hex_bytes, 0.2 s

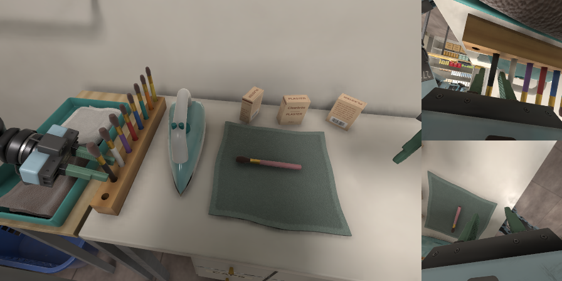R 327 263 170, 0 100 0, 49 0 -87, 56. L -223 363 241, 89 46 -2, 2 0 100, 30. Base. Head 9 49. Camera 1274, 0 75 66, 100 0 0

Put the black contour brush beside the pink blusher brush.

8008008008008008007D3800800800800800800CF6800800800800800
